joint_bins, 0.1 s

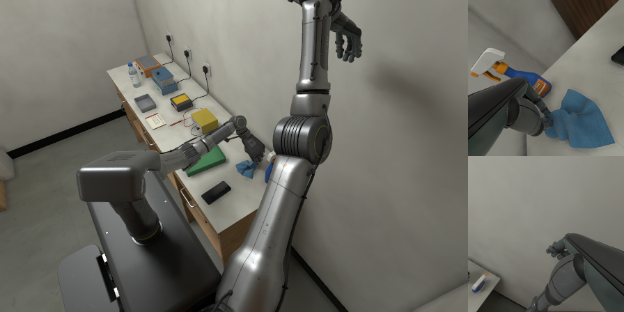R joints 120 -1 36 11 -113 33, 699 122 1627, 0 0 -100, 100 0 0, 114, tips 18 -13 147, 25 124 148, 5 125 149, -15 125 145, -33 123 122. L joints 32 34 60 68 -87 -96, 691 426 905, 20 2 -98, -7 100 0, 0, tips 18 -47 148, 19 -65 150, 7 -52 87, -12 -48 77, -25 -46 70. Torso joints 878. Camera 76 -340 2038, 35 57 -74, 83 -56 -3

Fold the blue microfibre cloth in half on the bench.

128 128 128 128 128 128 255 128 128 128 128 128 128 128 128 128 128 128 128 128 128 128 132 127 119 126 127 126 0 128 128 128 128 128 128 128 128 128 128 128 128 128 128 128 128
